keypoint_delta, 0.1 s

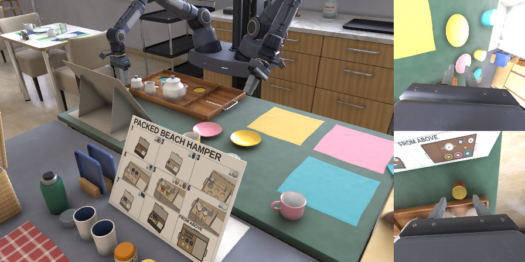R -399 595 1542, 0 100 0, -72 0 70, 65. L 198 544 1238, -47 77 -44, -56 -64 -52, 25. Base. Camera 711, -2 51 86, 100 3 0

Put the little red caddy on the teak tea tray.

R500508499499499500499499500 B500500500
